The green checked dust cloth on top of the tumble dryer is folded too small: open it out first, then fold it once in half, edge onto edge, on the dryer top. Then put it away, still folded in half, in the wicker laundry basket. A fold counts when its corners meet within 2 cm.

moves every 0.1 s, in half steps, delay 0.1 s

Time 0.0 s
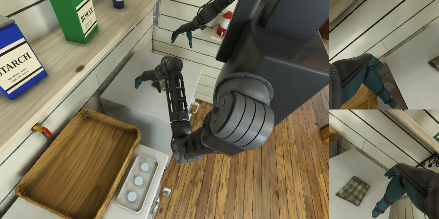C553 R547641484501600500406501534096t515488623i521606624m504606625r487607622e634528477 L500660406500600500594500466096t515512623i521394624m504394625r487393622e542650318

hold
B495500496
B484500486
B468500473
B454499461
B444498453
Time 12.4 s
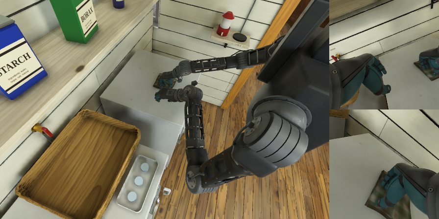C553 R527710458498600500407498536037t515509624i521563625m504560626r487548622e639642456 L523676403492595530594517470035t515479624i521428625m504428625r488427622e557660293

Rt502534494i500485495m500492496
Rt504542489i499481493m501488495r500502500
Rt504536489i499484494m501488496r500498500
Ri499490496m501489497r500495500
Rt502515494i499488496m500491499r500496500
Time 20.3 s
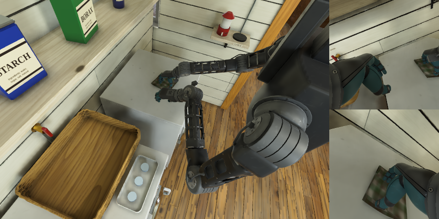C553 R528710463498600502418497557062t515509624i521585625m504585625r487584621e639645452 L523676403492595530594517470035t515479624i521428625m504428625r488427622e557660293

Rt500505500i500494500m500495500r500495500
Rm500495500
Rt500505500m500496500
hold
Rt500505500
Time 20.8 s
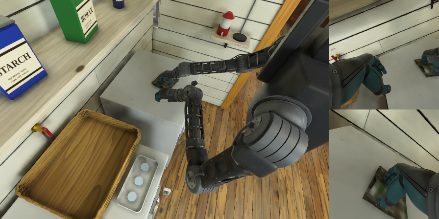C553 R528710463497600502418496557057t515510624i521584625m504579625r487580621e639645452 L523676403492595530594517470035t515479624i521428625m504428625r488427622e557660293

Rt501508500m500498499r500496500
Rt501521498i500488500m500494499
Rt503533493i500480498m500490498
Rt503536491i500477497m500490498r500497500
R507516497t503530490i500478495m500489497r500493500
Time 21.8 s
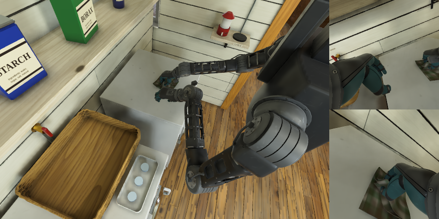C553 R528710463497600502418496557003t517544619i520562624m504562623r487564622e639645452 L523676403492595530594517470035t515479624i521428625m504428625r488427622e557660293

Rt501516493i500484495r500495500
Rt501517492i500483494m501490497r500495500
Rt501518492m501490497
Rt501519491i499483494m501489496r500496499
Rr500496499
Rt501520490i499482493m500489496
Rr501496499
Rm501489496
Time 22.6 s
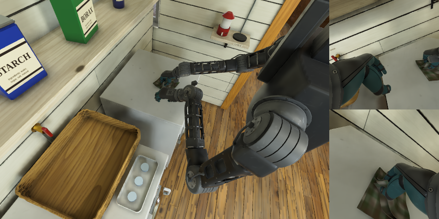C553 R528710463497600502418496557001t518544620i521561624m504559625r487557622e639645452 L523676403492595530594517470035t515479624i521428625m504428625r488427622e557660293

Rt501521490i499482493
hold
Rm500489495
Ri498481493m500488495r500497499
Rt501522489
hold
Rr500497500
Ri499481492
R503502497500500500500
Rm500488495r500497499
Rt501523488
Ri498480492
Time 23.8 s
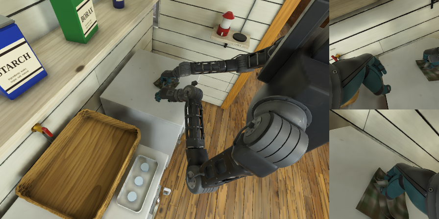C553 R529710463496600503418496557001t518543621i522560625m504558626r487556623e640645452 L523676402492595530594517470035t515479624i521428625m504428625r488427622e557660293

R500504498r501497499
Rt501524488
R500500498500500500500m502488495r500497499
hold
Rt500525488r500496499
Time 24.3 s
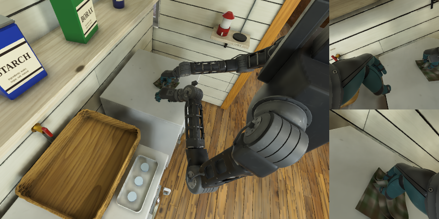C553 R528709463496600503418495557000t520543621i524560626m504557626r487555623e640645452 L523676402492595530594517470035t515479624i521428625m504428625r488427622e557660293

Ri496480491m500488494
R500500500
Ri495479491m500487494
Rt500525487
hold
hold
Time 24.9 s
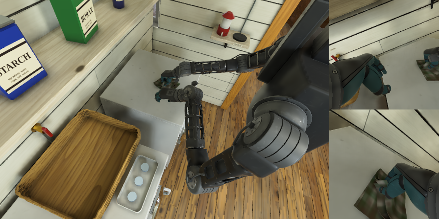C553 R529709463496600503418496557000t519543622i516559625m504556626r487551622e640645452 L523676402492595530594517470035t515479624i521428625m504428625r488427622e557660293

Rt499519491i504484494m501494496r500504501
Rt497493501i504504500m500512500r499517503
Rt495465504i504527502m500533501r499536501
Rt495458503i502534500m500536500r500537499
Rt497457499i502533499r501525497
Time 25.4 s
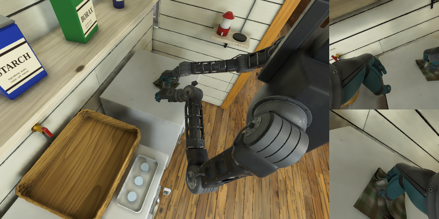C553 R529709463496600503418496557051t516516626i520580627m504584627r486583624e640645452 L523676402492595530594517470035t515479624i521428625m504428625r488427622e557660293

Rt499479498i501523496r501511498
Rt500495499i501512497
Ri500499500
Ri499493502
Rt500502500
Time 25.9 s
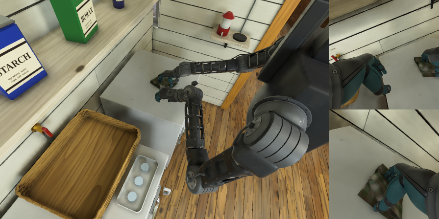C553 R529709463496600503418496557082t515499624i521598625m504594625r487594622e640645452 L523676402492595530594517470035t515479624i521428625m504428625r488427622e557660293

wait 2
Ri500499500
hold
R502506498
R505516495498500498500
R506520493
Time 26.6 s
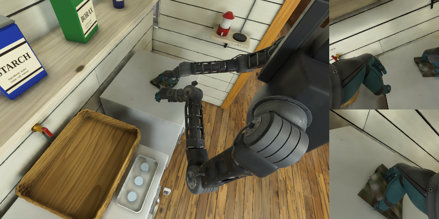C553 R529710463497600502418496557079t515500624i521594626m504594625r487594622e640645452 L523676402492595530594517470035t515479624i521428625m504428625r488427622e557660293

hold
R505514495500500498500
hold
R505514495500500500500
hold
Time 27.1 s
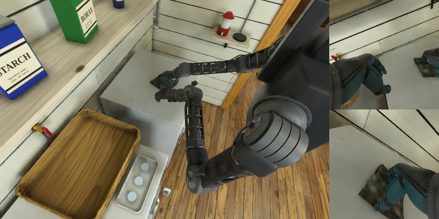C553 R529710463496600503418495557079t514500624i521593626m504594625r487594622e640646451 L523676403492595530594517470035t515479624i521428625m504428625r488427622e557660293

Rt501500501i501501500
hold
hold
hold
Rm500499501r500495500
Rt501504500i500497500m500498500
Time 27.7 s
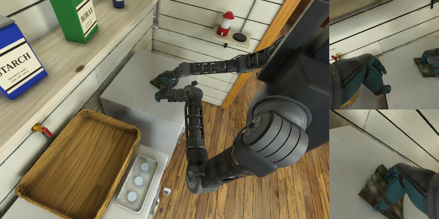C553 R528710463497600503418495557079t514500625i521594626m504594625r487594622e639646451 L523676403492595530594517470035t515479624i521428625m504428625r488427622e557660293

Rt501509500i499495500m500497500r500495500
Rt501509501i499495501m500497500
Ri500496500m500497500r500497500
Rt502506500
Rt502503500i500498500
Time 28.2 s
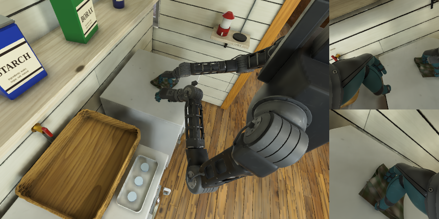C553 R529710462497600503418496557073t514502625i521590625m504590625r487587622e639646451 L523676403492595530594517470035t515479624i521428625m504428625r488427622e557660293

Rt501502500i500500501
Ri500499500m500499500r500498500
hold
hold
Rt502502500
hold
hold
Rr500499500
Rm500499500
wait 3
R507502497t501505500i500498500
R507492497t502511501i500495500m500497500
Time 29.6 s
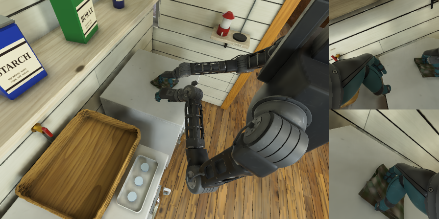C553 R529710462497600503418496557072t514502624i521590625m504588625r487584622e640646452 L523676403492595530594517470035t515479624i521428625m504428625r488427622e557660293

R502484498t502517500i500490500m500495500r500499500
R496478501t501517500i500490500m500494500r500497500
R489480504500508500500t500495500i500502500m500502500r500504500
R485486505498516498500
R487494501498514498500
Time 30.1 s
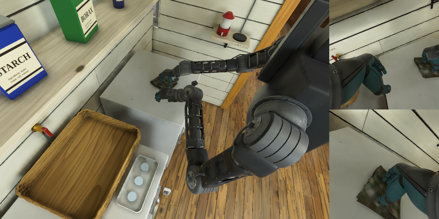C553 R528706463497600503421496562060t515510625i521585625m504586625r487586622e638646451 L523676402492595530594517470035t515479624i521428625m504428625r488427622e557660293

hold
R502500502
R502500500
hold
Rt500502500i500497500m500498500r500498500
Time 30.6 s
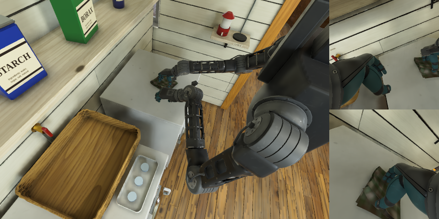C553 R527706463498600502423497564066t515506625i521587625m504588625r487588622e637646451 L523676402492595530594517470035t515479624i521428625m504428625r488427622e557660293

R498500498503502503500t500512500i500488500m500488500r500488500 L500500500
R499498494508506508500i500488500
R500498490512508513500t500511500i500488500m500488500r500488500
R500498490513508513500t500508500i500495500m500495500r500495500
R500498492513508513500t500502500i500496500m500495500r500495500
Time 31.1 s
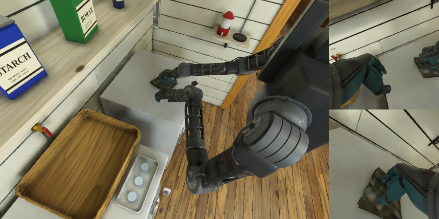C553 R527705462491599510427487567038t515520625i521572625m504574625r487574622e639648448 L523676402492595530594517470035t515479624i521428625m504428625r488427622e557660293

R500500490513508513500t500503500
R500502490513510513500t500503499i500497500m500499500r500494500
R500502490513510513500t500501500i500499500m500499500r500497500
R500502492513508513500t500501500
R500504490513508513500r500503500
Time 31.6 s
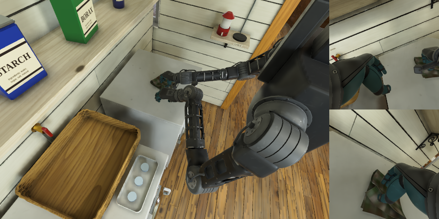C553 R526705460481596523434471569033t515522624i521570625m504571625r487568622e641652443 L523676402492595530594517470035t515479624i521428625m504428625r488427622e557660293

R500504490513508513500
R498506489513508513500
R500506492513508513500
R500506492513510513500
R499504494508508510500
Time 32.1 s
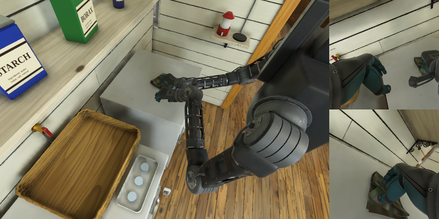C553 R526706458472589535444455570033t515523625i521570625m504570625r487571622e641655436 L523676402492595530594517470035t515479624i521428625m504428625r488427622e557660293

hold
R500500502502500500500
hold
hold
hold
R500500500
